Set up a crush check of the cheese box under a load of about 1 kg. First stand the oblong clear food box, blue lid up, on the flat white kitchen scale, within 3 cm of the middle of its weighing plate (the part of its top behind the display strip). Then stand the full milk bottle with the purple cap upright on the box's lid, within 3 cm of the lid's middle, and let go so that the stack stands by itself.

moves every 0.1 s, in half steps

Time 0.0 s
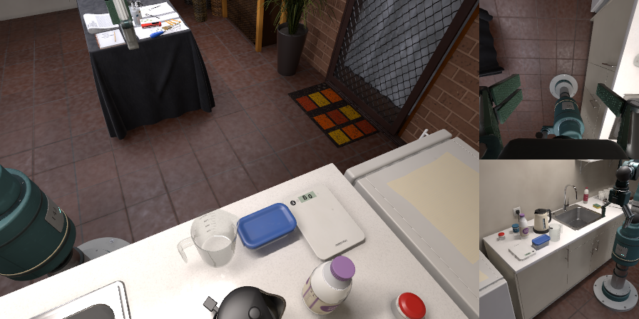C550 R420599454500600500542500409164e289501362

hold
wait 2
R504500497
R507500493
R514500487
R518502480
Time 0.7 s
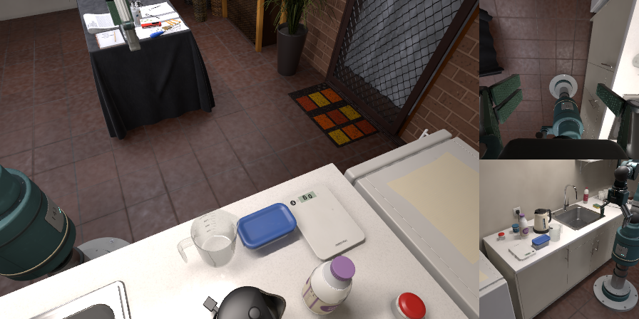C550 R422599452500600500542500409164e289501362

R527502472
R532502465500500500497
R542504455
R548504447
R557504439498500498495
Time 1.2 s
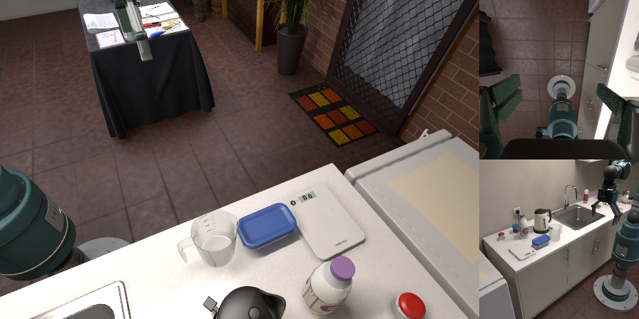C550 R431600441499600501542502409164e291501365

R560506435
R565508429
R567510427495500497496
R568510425
R568512423
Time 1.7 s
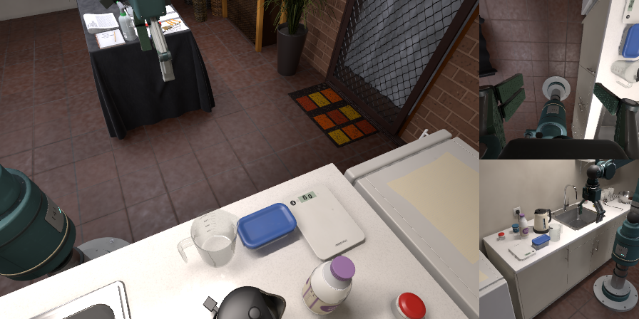C550 R451602420499600501543502410155e299500369

R570514422
R570514424497502496497
R570514424
R570514424
R569518427
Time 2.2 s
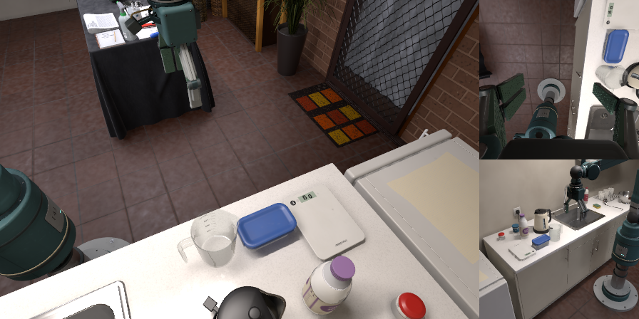C550 R470606399499600502542502409152e313501372

R569520427495500497496
R569522427
R569524427
R569526427
R567528427497500496496
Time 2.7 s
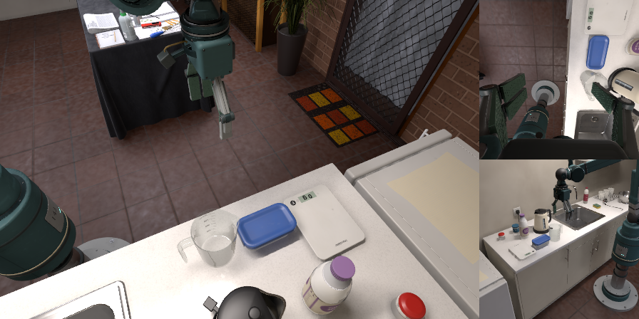C550 R488613379499600501542502409145e330503371

R567530427
R567534427
R566540431
R562544434496500499496
R560548437
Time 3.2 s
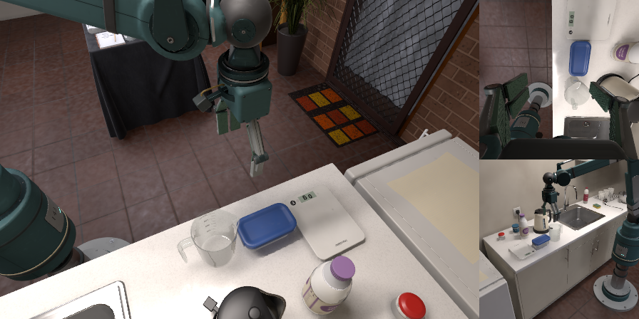C550 R506624360499600501542501409140e349509367

R559556439
R553562442497500496500
R547568451497500496497
R537570462
R530570469
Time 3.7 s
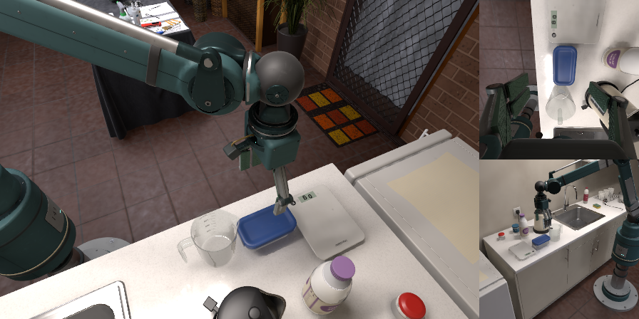C550 R518642346500600501543501409137e366516362

R520564478
R513558485
R509548492
R505538495500500500497
R502526498500500500497
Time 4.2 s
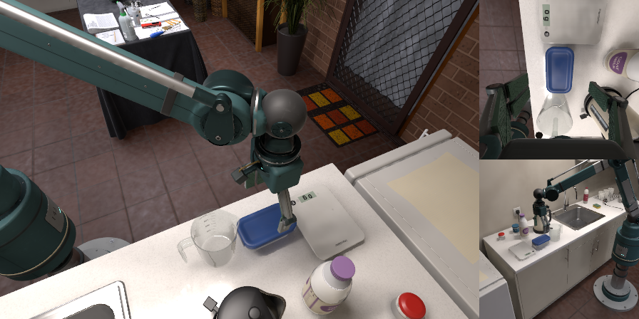C550 R521656343500600500542500409137e374520360

R502518498
R500508500500500500497
R500504500
hold
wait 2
R500502500
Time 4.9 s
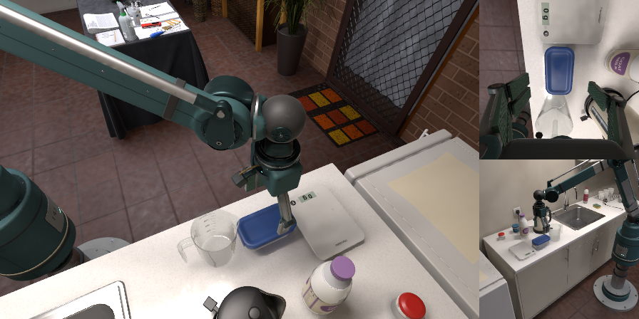C550 R521658343500600500542500409134e375521360

R500506500
R500514502
R502524502
R502538502
R502550502
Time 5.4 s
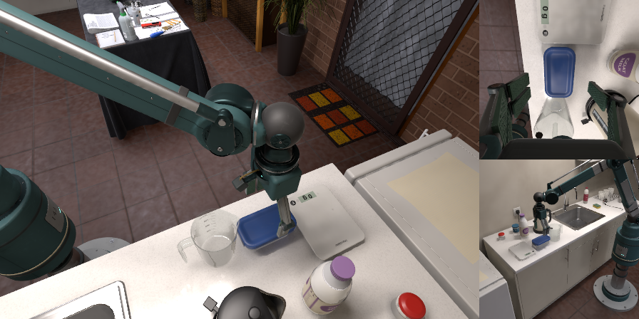C550 R521663343500600500542500409134e377522360

R503556504
R503558504
R500558502
R500558500
R500556502
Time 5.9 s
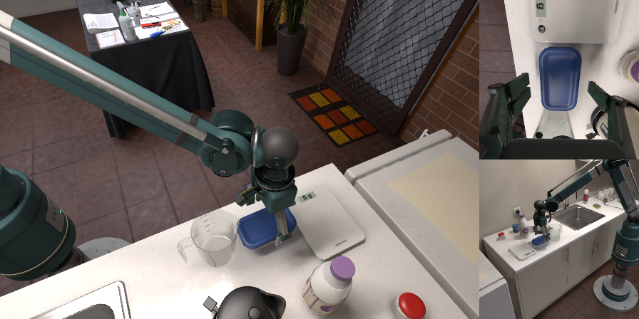C550 R522680344500600500542500409134e384527359

R502552502498500500500
R502542500
R500528500500500500500
R500516500
R500508500
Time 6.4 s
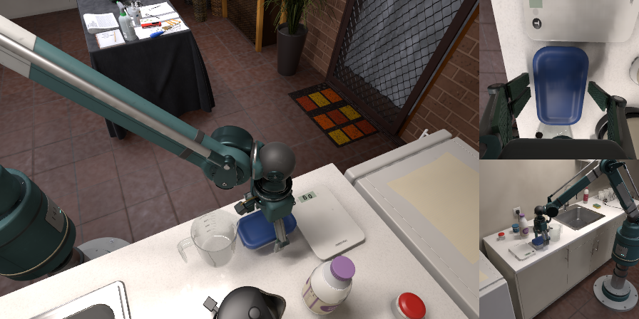C550 R522690344500600500542499409134e389531359

R500502500
hold
R500500500500500500460
R500500500500500500460
R500500500500500500460
hold
